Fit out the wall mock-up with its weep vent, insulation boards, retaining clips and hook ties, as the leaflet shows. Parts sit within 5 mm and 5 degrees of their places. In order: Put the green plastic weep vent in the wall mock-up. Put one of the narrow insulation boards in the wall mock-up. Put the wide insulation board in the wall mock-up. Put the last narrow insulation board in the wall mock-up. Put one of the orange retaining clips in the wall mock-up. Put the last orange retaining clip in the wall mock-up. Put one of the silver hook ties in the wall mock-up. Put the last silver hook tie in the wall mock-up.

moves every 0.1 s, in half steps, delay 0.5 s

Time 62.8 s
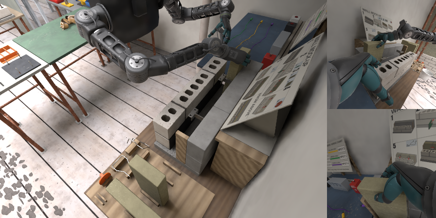C550 R593651458546566559579499439043t515516624i520575625m503575625r487575621e467621410 L571655514439571464457509590096t515512623i521394624m504394625r487393622e522656600

R501510499
R500510500
R500510500
hold
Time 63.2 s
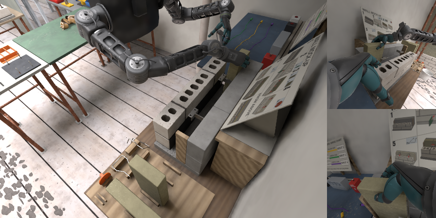C550 R593654458546566559579499439043t515516624i520575625m503575625r487575621e466623411 L571655514439571464457509590096t515512623i521394624m504394625r487393622e522656600

R500506500
R500500500
hold
hold
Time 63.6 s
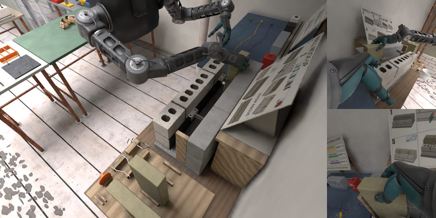C550 R593656458546566559579498439043t515516624i521575625m503575625r487575621e466624411 L571655514439571464457509590096t515512623i521394624m504394625r487393622e522656600

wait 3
R501500501500500500500t500525494i499486497m501492498r501496499
Rt500499500i500499500m500499500r500499500
Rt500498500i500502500m500502500r500502500
Rt500497500i500505500m500505500r500505500
Rt500491499i500511500m500511500r500510500
Rt500491500i501513500m500512500r500511500
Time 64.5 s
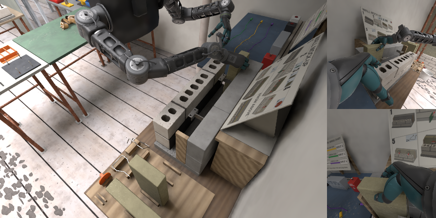C550 R593656458546566559579499439043t515516624i520575625m503575625r487575621e466624411 L571655514439571464457509590096t515512623i521394624m504394625r487393622e522656600

Rt500495500i501506500m500506500r500507500
hold
Rt500502500i500498500
hold
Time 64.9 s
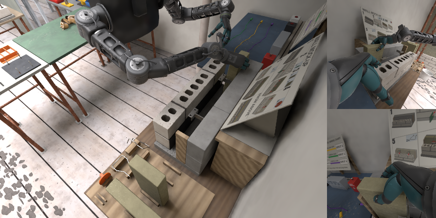C550 R593656458546566559579499439049t515513624i520577625m504577625r487577621e466624411 L571655514439571464457509590096t515512623i521394624m504394625r487393622e522656600

hold
R493490490
R484478479
R471464461500502500500
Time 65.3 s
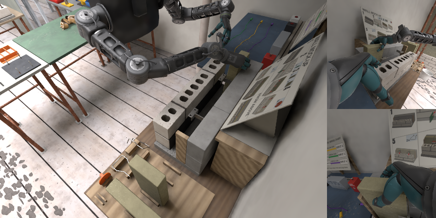C550 R593656458546566559579498439065t515506624i521587625m504587625r487587621e466624411 L571655514439571464457509590096t515512623i521394624m504394625r487393622e522656600

R461458451499504499500t500495500i500506500m500506500r500506500
R451460441500508497500t500493500i500507500m500507500r500507500e450488451
R444468435499512496500e437494450
R436478428498516493500e428506453
R432484423498520493500e420516459
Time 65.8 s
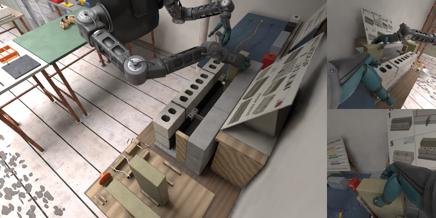C550 R590652454547566559579498439065t515507624i521586625m504587625r487587621e463623407 L571655514439571464457509590096t515512623i521394624m504394625r487393622e522656600

R428488422498524493500e417518465
R428488422498524493500e416516469
R429490421500524492500e416516475
R428490419498524490500e416512480
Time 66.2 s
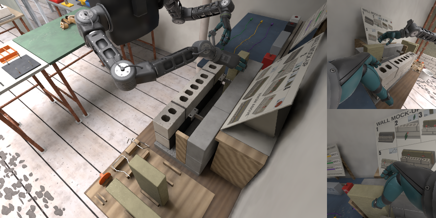C550 R580645442552566554575496433077t515501624i521593625m504593625r487593622e454622399 L571655514439571464457509590096t515512623i521394624m504394625r487393622e522656600

R428490419497524492500e418508484
R429488421497524492500e418506487
R431488422498524493500e422504491
R429490421498524493500e422500494
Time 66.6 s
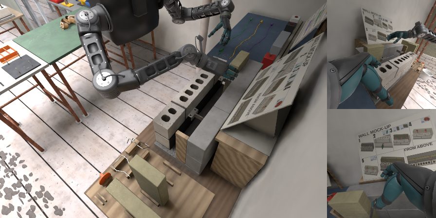C550 R566642425564563544562491422078t515500624i521593625m504593625r487593621e437625392 L571655514439571464457509590096t515512623i521394624m504394625r487393622e522656600

R429490421498524490500e421498499
R429490421498524490500e424494501
R431490422498524493500e431488503
R432492421500524494500
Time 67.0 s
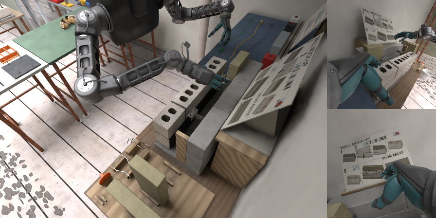C550 R551639408575559530546486412078t515500624i521593625m504593625r487594621e419627388 L571655514439571464457509590096t515512623i521394624m504394625r487393622e522656600

R431496419501526496500
R429498421501526496500
R431500419501524499500e445478508
R434502419503524500500e449474507
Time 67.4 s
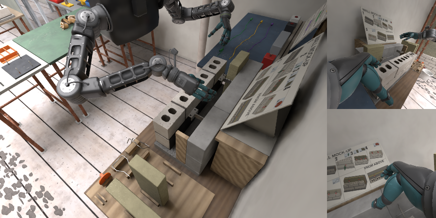C550 R535637388583554514527482405078t515500624i521593625m504593625r487594621e399626388 L571655514439571464457509590096t515512623i521394624m504394625r487393622e522656600

R434504419503524500500e455476509
R434506419504524501500e459478511
R434510419506526503500e463478509
R435510418509526503500
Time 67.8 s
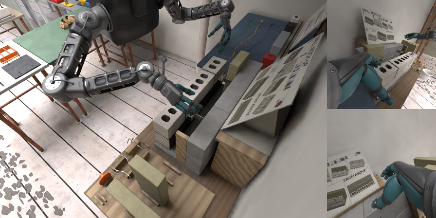C550 R520636371586552499509483402078t515500624i521593625m504593625r487594621e386623389 L571655514439571464457509590096t515512623i521394624m504394625r487393622e522656600

R435512418507524504500
R434514419509524506500
R432514418509526506500
R435512418507526504500
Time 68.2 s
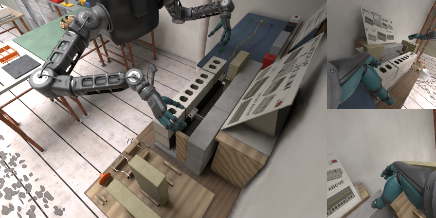C550 R508637355584552487494485401078t515500624i521593625m504593625r487594621e379619391 L571655514439571464457509590096t515512623i521394624m504394625r487393622e522656600

R435512418507524504500
R435512418509524506500e494488500
R435512418509524506500e500488497
R435512418507526504500
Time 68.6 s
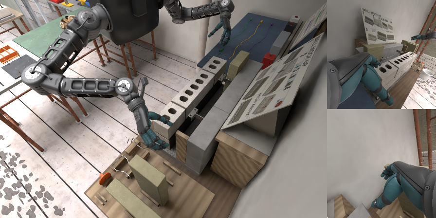C550 R494640338579556476477491403078t515500624i521593625m504593625r487594621e373615393 L571655514439571464457509590096t515512623i521394624m504394625r487393622e522656600

R435512418507526504500
R438514420509524506500
R448516425507522504500
R462520430506518503500
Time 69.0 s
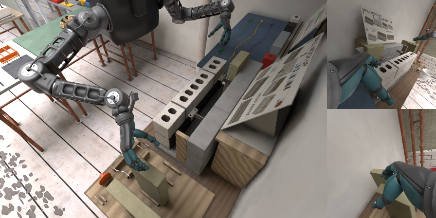C550 R478643318571561465458496409078t515500624i521593625m504593625r487594621e371612393 L571655514439571464457509590096t515512623i521394624m504394625r487393622e522656600

R488528444503512503500
R506532456503508503500
R515528473
R515520484500502500500
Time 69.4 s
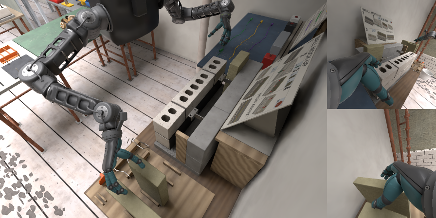C550 R466646302563565457445499417078t515500624i521593625m504593625r487594621e372613393 L571655514439571464457509590096t515512623i521394624m504394625r487393622e522656600

hold
hold
R500500500
hold
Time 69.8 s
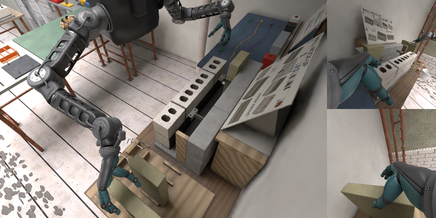C550 R463652291559567455438501421078t515500624i521593625m504593625r487594621e379617390 L571655514439571464457509590096t515512623i521394624m504394625r487393622e522656600

hold
hold
R499500501
Re499494499
hold
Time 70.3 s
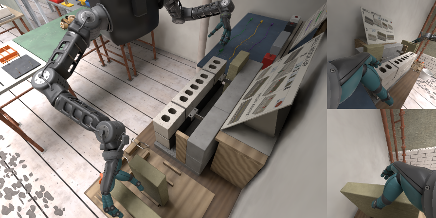C550 R465654290558567454438500422078t515500624i521593625m504593625r487594621e382618389 L571655514439571464457509590096t515512623i521394624m504394625r487393622e522656600

R499500499
hold
hold
R504504496
R510512490t500506500i500494500m500495500r500495500
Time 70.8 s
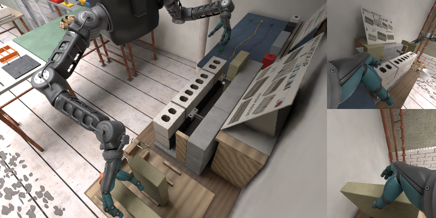C550 R465654290558567454438500422078t515500624i521593625m504593625r487594621e382618389 L571655514439571464457509590096t515512623i521394624m504394625r487393622e522656600

R519520483
R525526480t500506500i500495500m500495500r500495500
R525528480t500505500i500498500m500499500r500497500
R522526483t500513500i500493500m500496500
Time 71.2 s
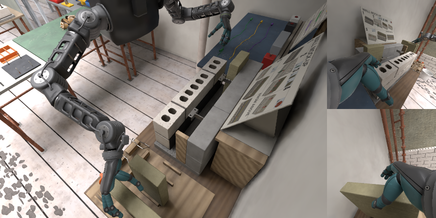C550 R465654290558567454438500422078t515500624i521593625m504593625r487594621e382618389 L571655514439571464457509590096t515512623i521394624m504394625r487393622e522656600

R521524484t500504500i500497500m500498500
R520522486t500497500i500501500
R513516490
R507508493
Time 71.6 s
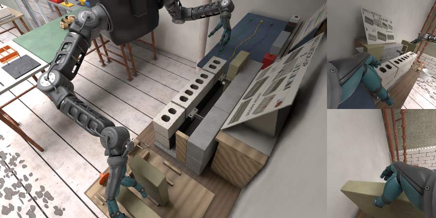C550 R469658286559567454438500421067t515506624i521587625m504588625r487588621e387620388 L571655514439571464457509590096t515512623i521394624m504394625r487393622e522656600

hold
hold
R500500500
Rt500505500i500495500m500495500r500495500
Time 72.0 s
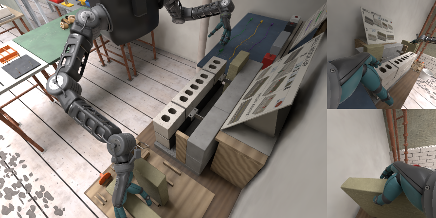C550 R473663283559567454438500421061t515510624i521585625m504586625r487587621e394623387 L571655514439571464457509590096t515512623i521394624m504394625r487393622e522656600

hold
Rt500505500i500495500m500495500r500495500
Rt500504500i500495500m500495500r500495500
Rt500504500i500495500m500495500r500495500
Rt500504500i500495500m500495500r500495500
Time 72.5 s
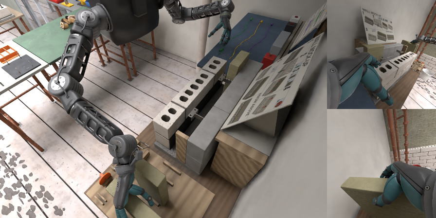C550 R474664282558567454438500421063t515508624i521586625m504586625r487587621e396624387 L571655514439571464457509590096t515512623i521394624m504394625r487393622e522656600

Rt500499500i500495500m500495500r500495500
Rt500501500i500499500m500499500r500494500
Rt501519497i500492499m500496499r500496500
Rt503538490i500484496m501492497r500496499
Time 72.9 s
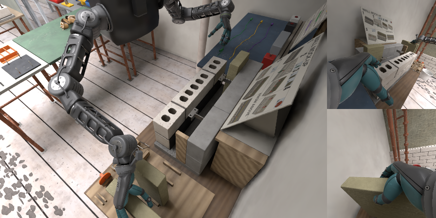C550 R474664282558567454438500421050t515513624i521579625m504579625r487580622e396624387 L571655514439571464457509590096t515512623i521394624m504394625r487393622e522656600

Rt504547483i499475493m501488496r501494499
Rt504545484r501493498
Rt504546483i499472492m500485496
hold
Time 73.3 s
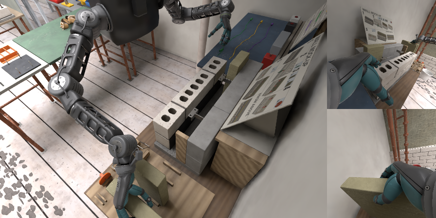C550 R474664282558567454438500421048t515512624i521575625m504576626r487575622e396624387 L571655514439571464457509590096t515512623i521394624m504394625r487393622e522656600

hold
R500500500500500500500i499473492
hold
R500488500
R500466500
R500434500e490472493
R500404497e486460492
R499388499
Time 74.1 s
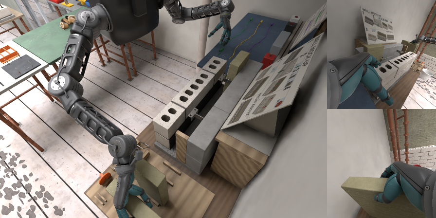C550 R474664282559567454439500421043t515516624i521574625m504575625r488575621e396624387 L571655514439571464457509590096t515512623i521394624m504394625r487393622e522656600

R500384500
R501386501
R500386500
R499386499
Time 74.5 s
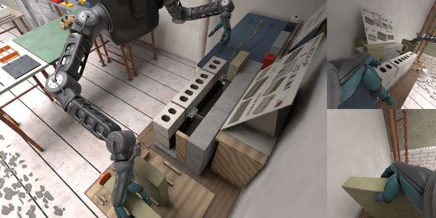C550 R474652282559567454438500421043t515516624i520575625m503575625r488575621e394619386 L571655514439571464457509590096t515512623i521394624m504394625r487393622e522656600

R500386500e510458493
R500386500
R500386500
R501390501
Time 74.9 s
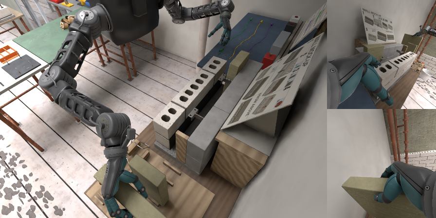C550 R474632282558567454438500421043t515516624i520574625m503575625r488575621e394614385 L571655514439571464457509590096t515512623i521394624m504394625r487393622e522656600

R501390504500498500500
R507404515500494500500
R515424531500486500500
R525452552500478500500e483488503
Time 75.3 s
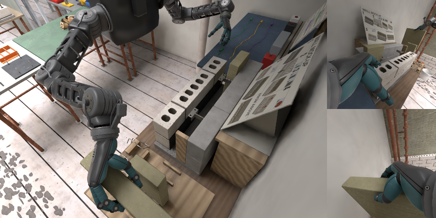C550 R473608282558567454438500421043t515516624i520574625m503575625r488575621e396606383 L571655514439571464457509590096t515512623i521394624m504394625r487393622e522656600

R534474572500470500500e465496505
R541490584500466500500
R544496587500462500500
R545500588500460500500
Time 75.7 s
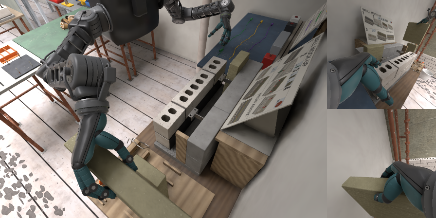C550 R475585286561567457442500418043t516516624i520574625m503575625r488575621e402597382 L571655514439571464457509590096t515512623i521394624m504394625r487393622e522656600

R547498590500460500500
R548500591501460499500
R545498591501460499500
R545500591500462500500e489506503
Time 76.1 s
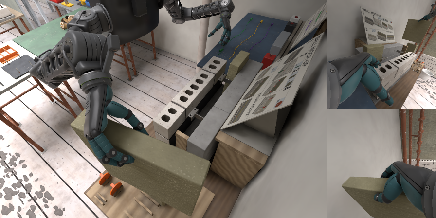C550 R484582303569567472463500407043t516516624i520574625m503575625r488575621e395598383 L571655514439571464457509590096t515512623i521394624m504394625r487393622e522656600

R547498590500462500500e493500502
R548500588501460499500
R548498588501460499500
R548498591500460500500
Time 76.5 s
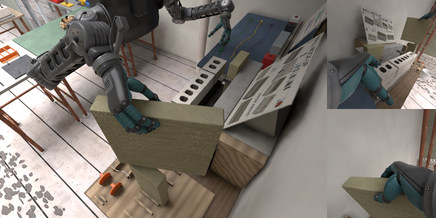C550 R492582320574567490487500401043t516516624i520574625m503575625r488575621e392600384 L571655514439571464457509590096t515512623i521394624m504394625r487393622e522656600

R548498591500462500500t503547482r500494499
R548498588500462500500
R548498588500460500500
R550498590500462500500
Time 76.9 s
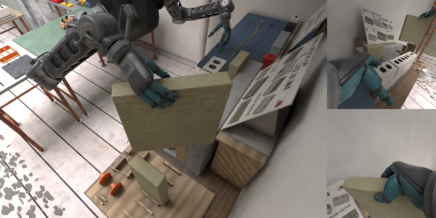C550 R502582340574566511515500401043t516516624i520574625m503575625r488575621e390601384 L571655514439571464457509590096t515512623i521394624m504394625r487393622e522656600

R552500590500464500500e541502495
R554502588501466501500e547498495
R557504585501468501500
R561506584500474500500
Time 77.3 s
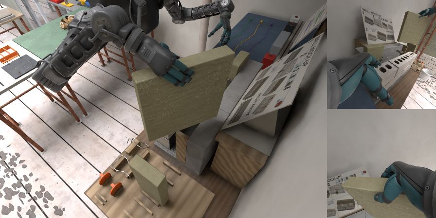C550 R512582360568567531541500409043t515516624i520574625m503575625r487575621e395603383 L571655514439571464457509590096t515512623i521394624m504394625r487393622e522656600

R567508584500478497500
R569512581501482499500
R572516578500486500500
R572516575500488500500
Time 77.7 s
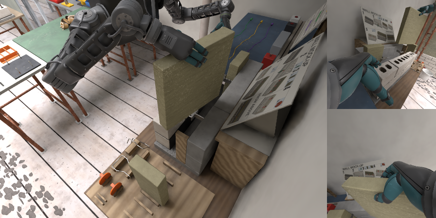C550 R525583382556567549566500424043t515516624i520574625m503575625r487575621e407604382 L571655514439571464457508590096t515512623i521394624m504394625r487393622e522657600

R573520571500492500500e565500513
R566526561500494500500e554500513
R552534544
R534542525
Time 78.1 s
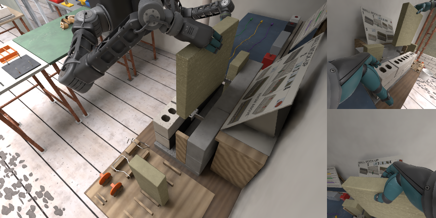C550 R539585399549566556575500434043t515516624i520575625m503575625r487575621e421605383 L571655514439571464457508590096t515512623i521394624m504394625r487393622e522656600

R521544512
R514540505
R509528503
R506514500
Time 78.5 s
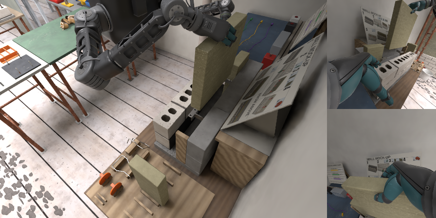C550 R552591412546567559579500438043t515516624i520574625m503575625r487575621e433606385 L571655514439571464457509590096t515512623i521394624m504394625r487393622e522656600

R501504499
hold
hold
R500498500
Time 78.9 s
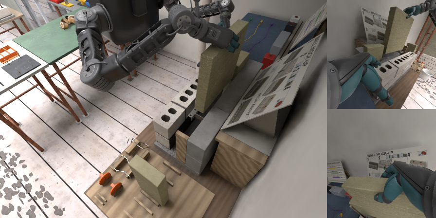C550 R556599414546567559578500438043t515516624i520574625m503575625r487575621e434609386 L571655514439571464457509590096t515512623i521394624m504394625r487393622e522656600

R501500499
R504504499500498500500
R504508499
R506510500501498499500
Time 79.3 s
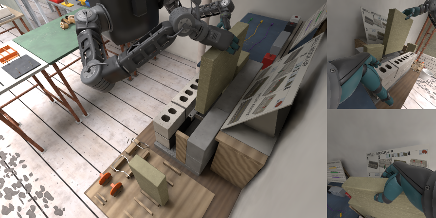C550 R556600414546566559578500438043t515516624i520574625m503575625r487575621e434610387 L571655514439571464457509590096t515512623i521394624m504394625r487393622e522656600

R506510497
R506510497
R504508499499500499500
R501510499
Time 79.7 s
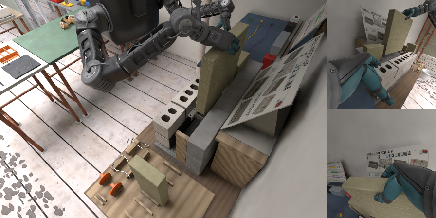C550 R556601414546567559579500439043t515516624i520574625m503575625r487575621e434611387 L571655514439571464457509590096t515512623i521394624m504394625r487393622e522656600

R500510500
R500510500
R500510500
R500510497
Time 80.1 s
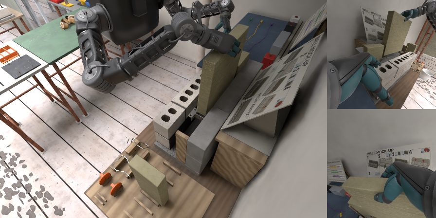C550 R558603414546566560579500439043t515516624i520574625m503575625r487575621e435612387 L571655514439571464457509590096t515512623i521394624m504394625r487393622e522656600

hold
R500500500
hold
hold
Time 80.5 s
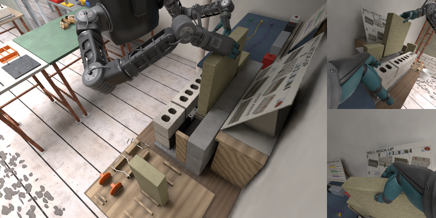C550 R558606414546566559579499439043t515516624i520574625m503575625r487575621e434613387 L571655514439571464457509590096t515512623i521394624m504394625r487393622e522656600

R500514500
R501532499
R501556499
R501570499e483530503
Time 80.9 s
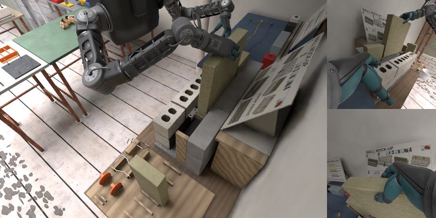C550 R558607414546566559579499439043t515516624i520574625m503575625r487575621e434614387 L571655514439571464457509590096t515512623i521394624m504394625r487393622e522656600

R501578499499500499500e480532503
R501578499e483534506
R501578499e486536509
R501576499e486534509
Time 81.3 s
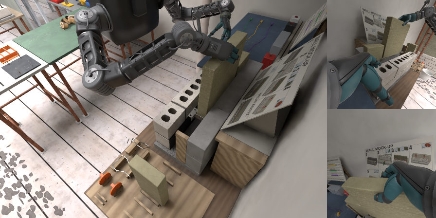C550 R558613414546566559579499439043t515516624i520574625m503575625r487575621e432618388 L571655514439571464457509590096t515512623i521394624m504394625r487393622e522656600

R501572499499500499500e487532510
R501568499e490528510
R501558499e492524509
R501550499t502547482i501473492e493520507
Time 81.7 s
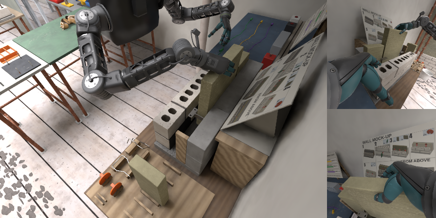C550 R558628414547566559579498439043t515516624i520574625m503575625r487575621e430623388 L571655514439571464457509590096t515512623i521394624m504394625r487393622e522656600

R501534499e497514506
R501522499499500499500e497508503
R501508499
hold
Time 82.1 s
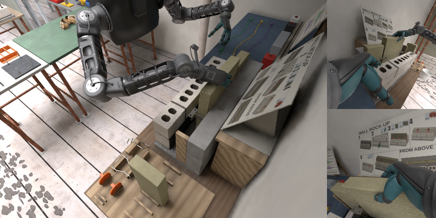C550 R558643414547566559579498439043t515516624i520575625m503575625r487575621e427630390 L571655514439571464457509590096t515512623i521394624m504394625r487393622e522656600

hold
hold
hold
R501496499
